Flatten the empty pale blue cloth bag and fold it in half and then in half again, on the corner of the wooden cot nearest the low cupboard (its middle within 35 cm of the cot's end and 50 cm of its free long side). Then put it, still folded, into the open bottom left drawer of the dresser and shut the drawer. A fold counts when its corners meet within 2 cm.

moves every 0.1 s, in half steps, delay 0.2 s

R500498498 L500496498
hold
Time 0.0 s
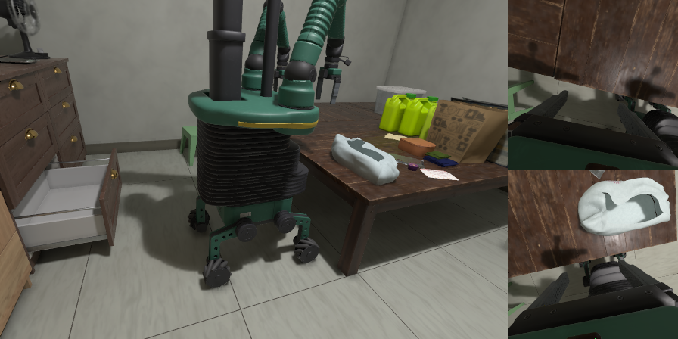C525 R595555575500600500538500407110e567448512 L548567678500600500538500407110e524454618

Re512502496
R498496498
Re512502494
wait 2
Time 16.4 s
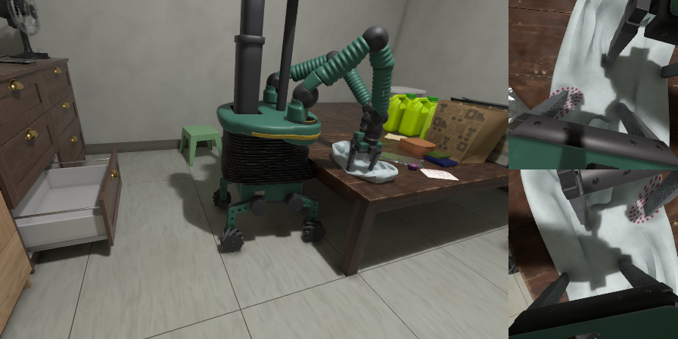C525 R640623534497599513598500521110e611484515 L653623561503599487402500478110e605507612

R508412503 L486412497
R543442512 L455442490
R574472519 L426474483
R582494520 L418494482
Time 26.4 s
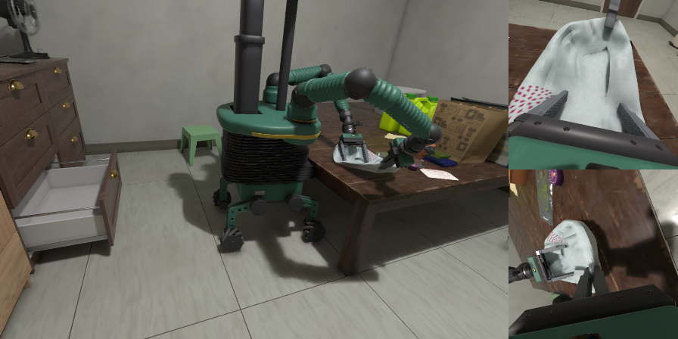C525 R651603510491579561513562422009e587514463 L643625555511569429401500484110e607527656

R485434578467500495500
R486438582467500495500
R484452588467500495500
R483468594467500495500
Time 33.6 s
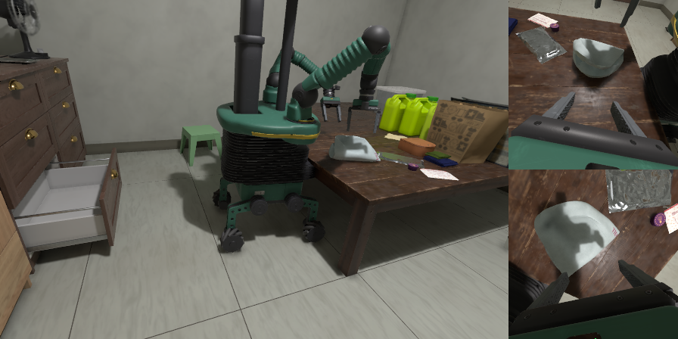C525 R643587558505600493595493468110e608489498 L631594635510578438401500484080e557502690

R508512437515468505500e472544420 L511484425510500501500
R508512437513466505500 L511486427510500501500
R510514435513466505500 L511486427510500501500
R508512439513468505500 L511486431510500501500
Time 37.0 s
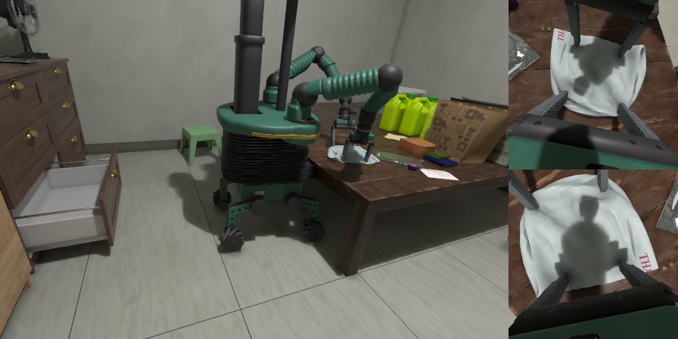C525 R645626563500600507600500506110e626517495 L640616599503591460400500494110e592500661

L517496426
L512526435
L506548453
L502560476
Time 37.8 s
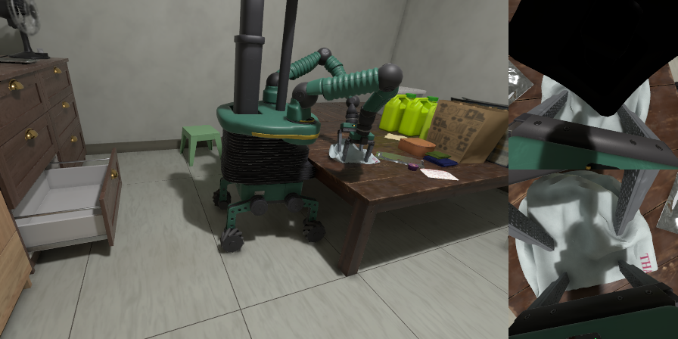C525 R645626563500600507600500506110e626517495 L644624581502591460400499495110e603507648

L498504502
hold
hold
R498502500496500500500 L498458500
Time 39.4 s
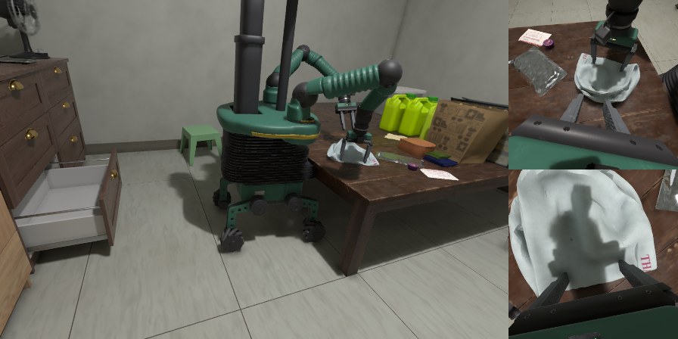C525 R641626561500600500599500484110e626514498 L646597615514579440401514495044e574505684

R479498492500536500500 L499496514498500498500
R477498492500538500500
R477498494500536500500
R480498498500536500500
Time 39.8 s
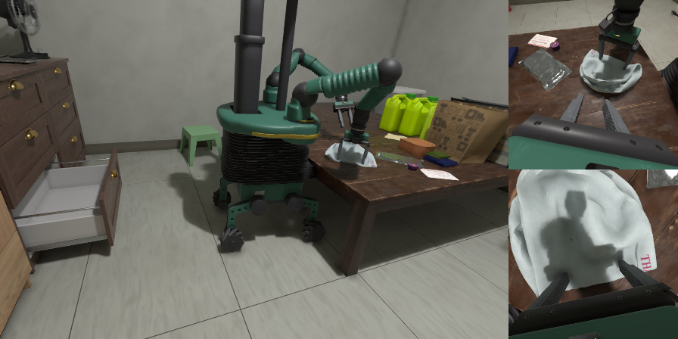C525 R637626560500600500592500460110e625511498 L647596619516577438401517495044e571508687

R480498498500536500500e498498500
R480498500500538500500
R482498502500538500500
R482498504500536500500
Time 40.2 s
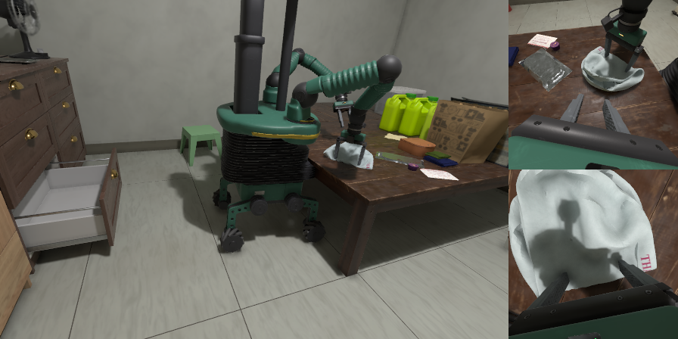C525 R633626560501600500578500437110e624510498 L647596619516577438401516495044e571508687

R482498504500536502500e502500502
R484498506500536502500e504504502
R486498505500538500500e504504504
R489498507500536500500e503498508
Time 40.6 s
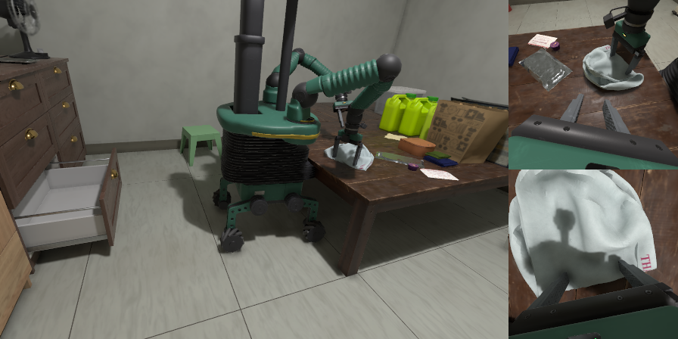C525 R629626560500600500558500419110e624509499 L647596619516577438401516495044e571508687

R491498509500536500500e505500510
R491498509500536500500
R491490509500534500500
R494456505502522500500
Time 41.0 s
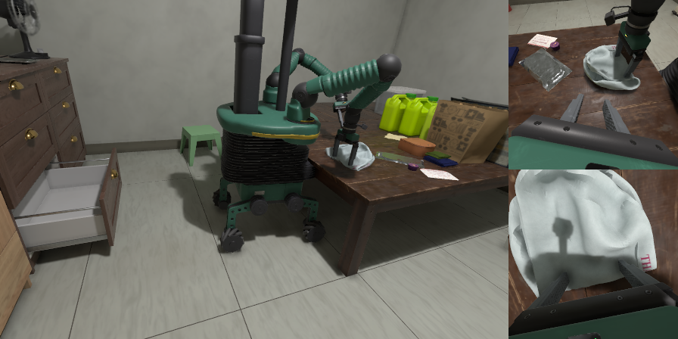C525 R627626562500600500534500406110e625509501 L647596619516577438401516495044e571508687

R500420500502508500490e460450478
R503410488504500502490e445454455 L500496498498504500500
R509422471510500503460e437472434 L501498494496508504500
R521448446519500506462e426502399 L501502488493514509500
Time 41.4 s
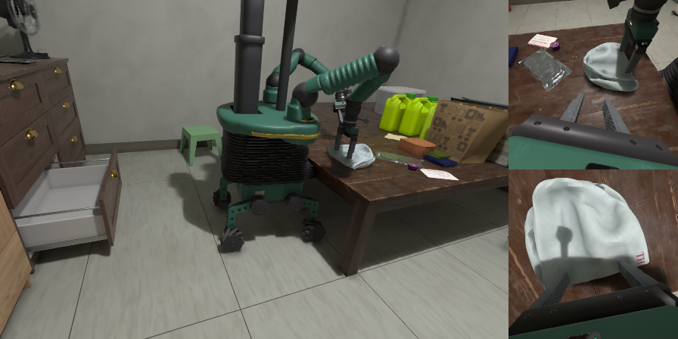C525 R627613562500600501525501403100e618501497 L647596619515576437401516496044e571508688

R531472423527500507500e414534376 L502504484489520511500
R534482412531498509500e407560374 L504504482487522511500
R535484410533498509500e407570390 L504502482487524511500
R536482410533500509500e415576414 L502502484487524511500
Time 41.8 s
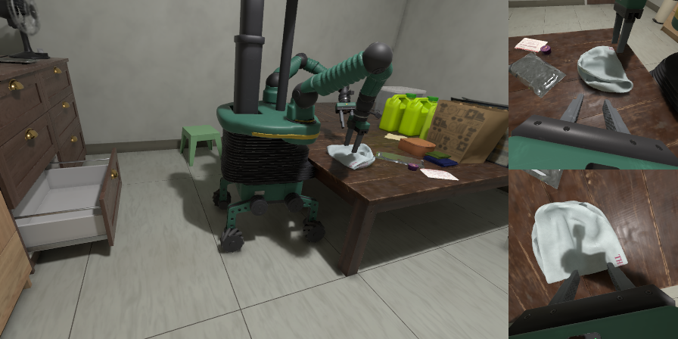C525 R633605548495598518524519405062e600505474 L647597616501572431401509508044e578517687

R536482410533500509500e427580433 L502504484487522511500
R534482412531500507500e443576451 L503504486487522511500
R530484417529500507500e461566468 L503502486489522511500
R519488446518498504500e478542482 L501500490493514509500
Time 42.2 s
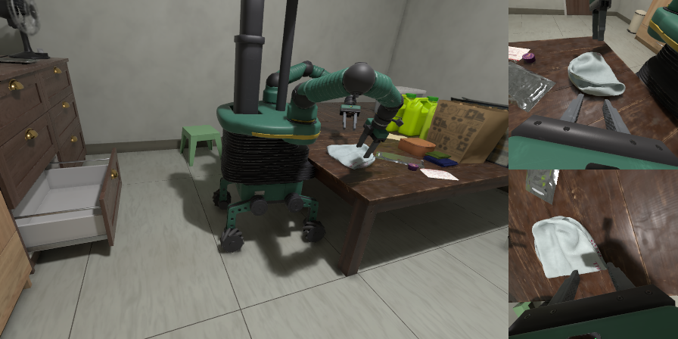C525 R640602530490591541522542412062e584521459 L648598613483565426403503524044e588527683

hold
hold
L498498504500500498500
hold
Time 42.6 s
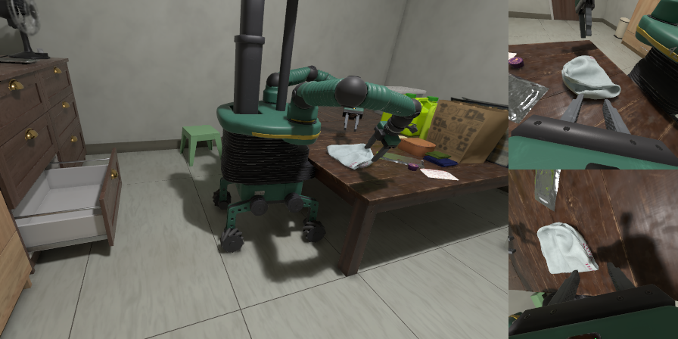C525 R642601523488586549522550416062e581526457 L648598612476561425405499530044e593531680

R498498500500500500500
R498506504504500502500 L498502478500498500516
R499520512510498503500 L496512442500496500500
R498532520515496505500 L496520414500496500500
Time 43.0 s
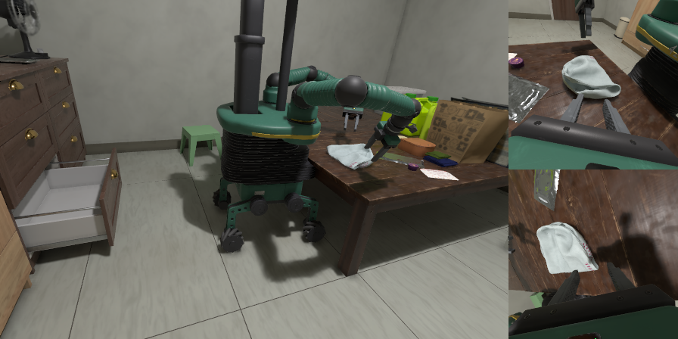C525 R642601523487586549522551417062e581527457 L648599610476562425405500530045e593531680

R498534522517494506500 L497522406500494500500
R496536524517494504500 L495528412500494500500
R493540529514496503500 L495540426
R489546535508498501500e514546503 L497556446500496498500
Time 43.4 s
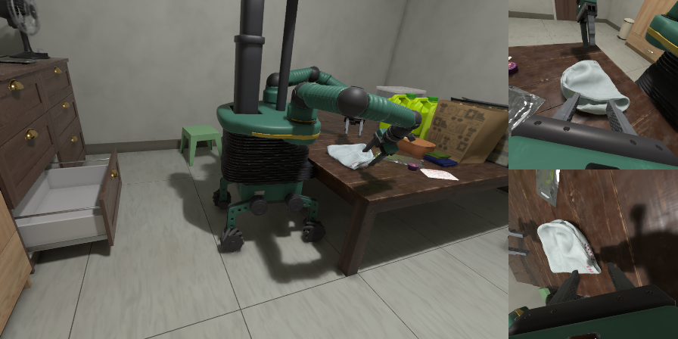C525 R642609528482579558522561424062e585537457 L648604592478561424404499527060e597532675

R486550544 L497576466
R485540548500500500500 L496576484
R483518550 L498556496
R486502540 L498536502
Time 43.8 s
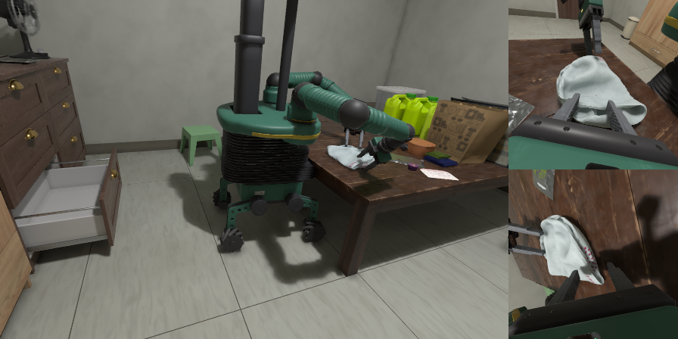C525 R640619536480577561522564427062e588544457 L647619584480561424403500526060e601541671

R492496519 L498524500
R498498504500500500460 L500514500
R502500498500500500460 L500504500
R502502498500500500460
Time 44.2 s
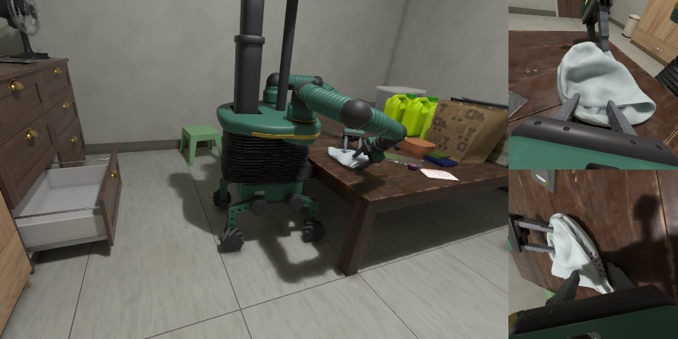C525 R638620541480577561523564427057e590543458 L647624584480561423403500525060e601545670

R500502496500502500490
R500500498500500500490e496512498
R500498500500500500490e496512498
R500498500500500500490e500504500
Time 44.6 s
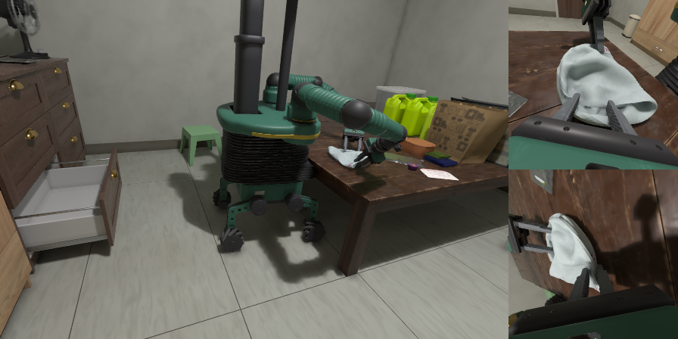C525 R638621540481577561522564427029e589545458 L647624584480561423403500525060e601545670

R498496500500500500493
hold
R500496500500500500491
R500498500500500500495
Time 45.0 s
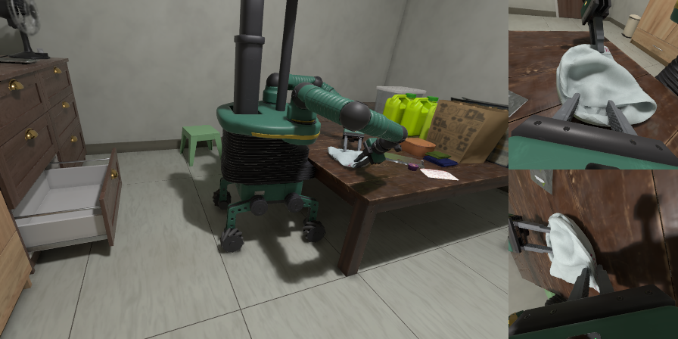C525 R638621540481576561522564427005e589545458 L647624584480561423403500525060e601545670

hold
hold
hold
hold
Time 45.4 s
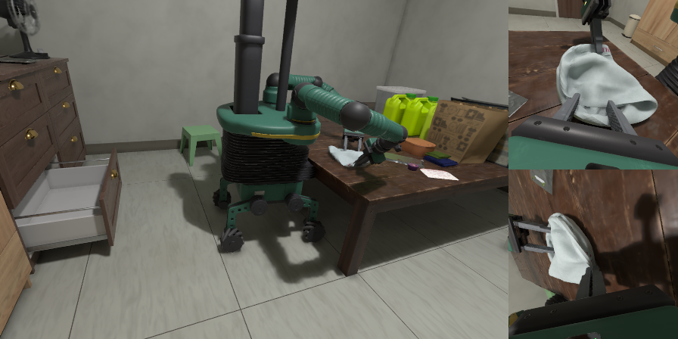C525 R638621540480576562522565427003e589545458 L647624584480561423403500525060e601545670

hold
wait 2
R495466515485500493500
R491438529471500489500
R486430546465500487500e537382531
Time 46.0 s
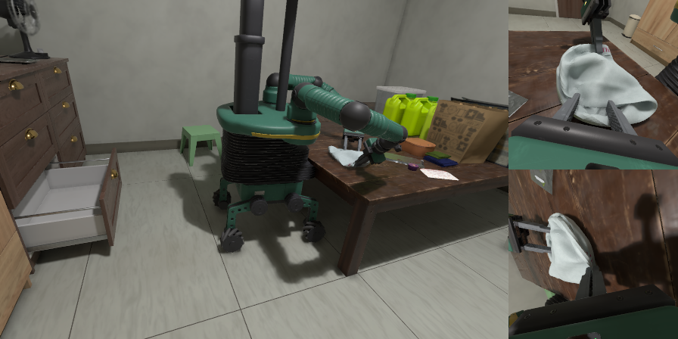C525 R638619541482579559523562425003e590541458 L647624583480561423403500525060e601545670

R483440554465500489500e547394546
R480450560467500489500
R480460562467500489500
R480472562465500489500
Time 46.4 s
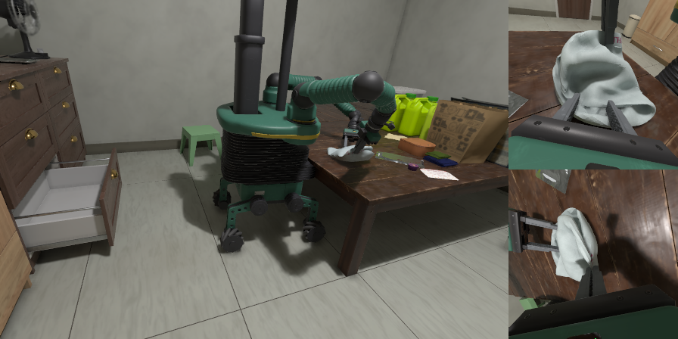C525 R635606552489593536527537411003e599517468 L647624584480561423403500525060e601545670

R480482562465500489500e565422612
R480492562465500487500e564440622
R480504562467500487500
R480512560465500489500
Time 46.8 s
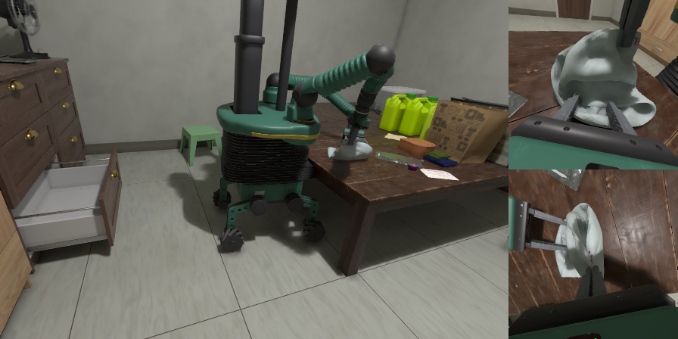C525 R631603565497599511529511405003e613500491 L647624584480561423403500525060e601545670

R482516558465500489500
R483526552465500487500
R484536546465498487500e540530643
R486540540465498487500
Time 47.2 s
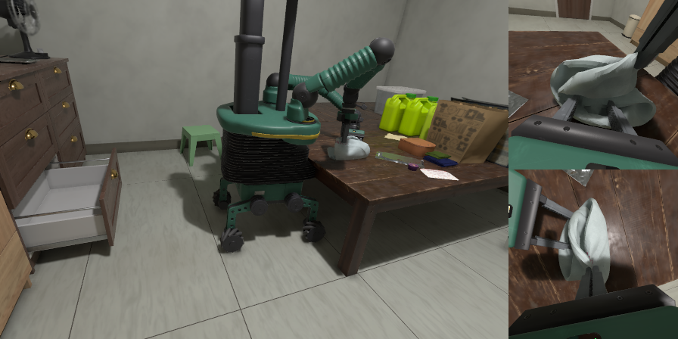C525 R628607577505599485529484406003e623496522 L647624584480561423403500525060e601545670

R487542533467500489500
R491540527467500489500
R494538521465498487500
R494538519465498487500
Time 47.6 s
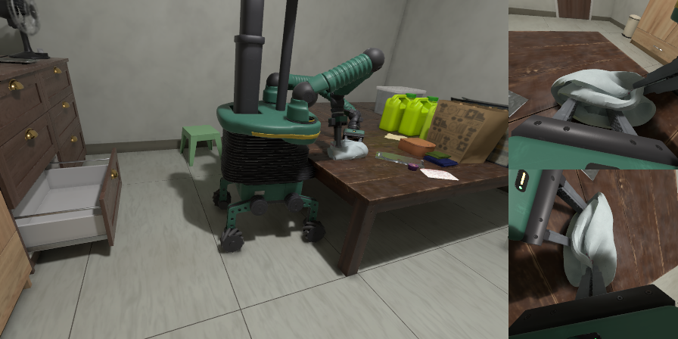C525 R625616584512591460526458413003e628507549 L647624584480561423403501525060e601545670

R492536517469498489500e485572594
R495522511481498494500
R498508502494500497500
hold
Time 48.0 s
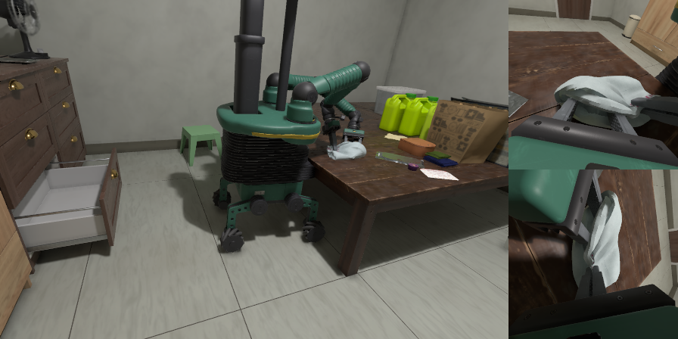C525 R624623587518579441524438425003e625520568 L647624584480561423403501525060e601545670

hold
hold
R498498504
R497498506 L501498506
R497498506 L507476533
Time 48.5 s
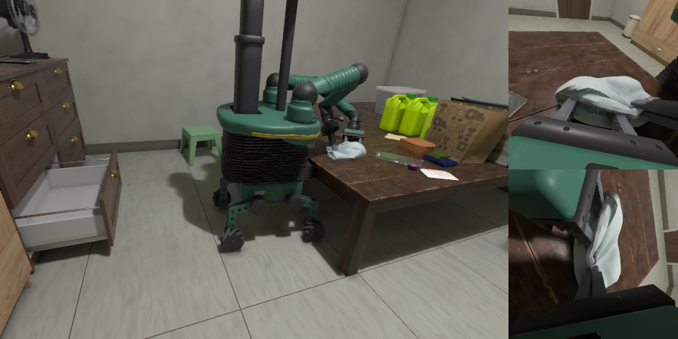C525 R624623587519579441523438425003e625520569 L647624584480561423403501525060e601545670

L514448561
L516424563
L512418545500502500490
L507426507500502500484
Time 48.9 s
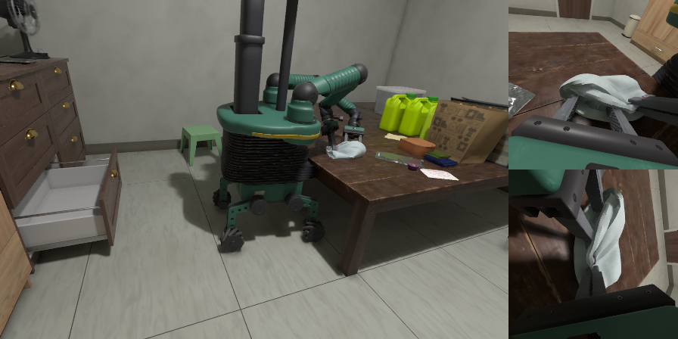C525 R624623589519579441523438425003e625520569 L649618592481562424403500525060e598539674

L503438468
L499462428e516486476
L495490410500500502500
L497532426
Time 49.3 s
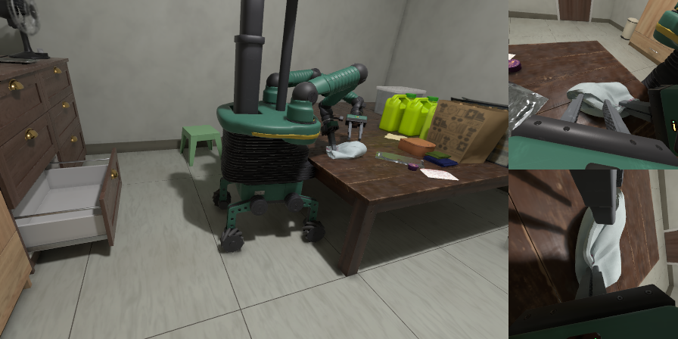C525 R624623588519579441523438425003e625520569 L651604591480562424403500525044e599532673

L498568456
L500588476
L499586486
L499562494
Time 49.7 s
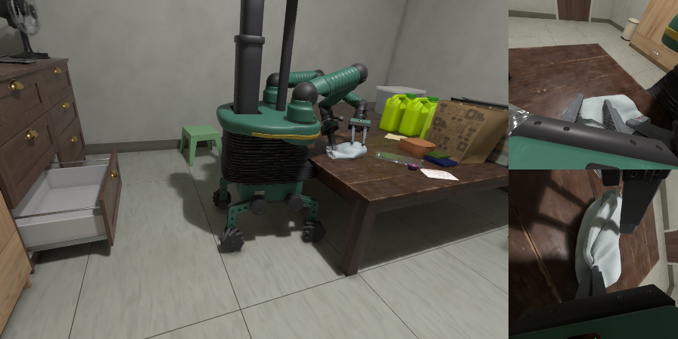C525 R624623588519579441523438425003e625520569 L650613578479561424403499526044e604540666

L498534498
hold
L500506500
hold
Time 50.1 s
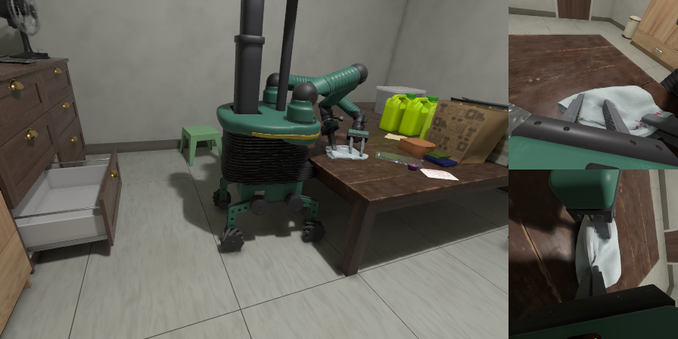C525 R624623588519579441523438425003e625520569 L650624577480561423403500526044e605546665

hold
hold
hold
R500500498
R500500496
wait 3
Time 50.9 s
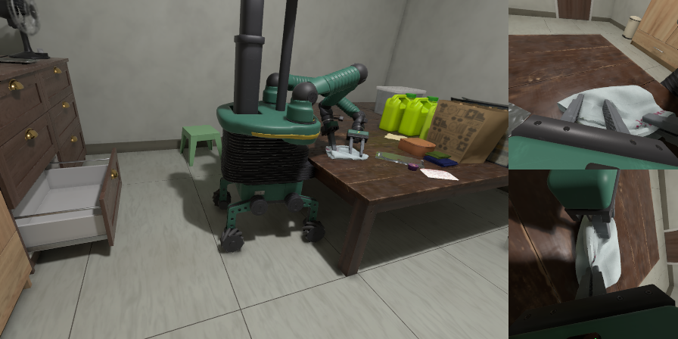C525 R624623588519579441523438425003e625520569 L650624577480561423403500526044e605546665

R500498498502500502519
R498490500506500501500
R493462511517500506500
R488428519529500509500e505430431
R491410509537500512500e502412399
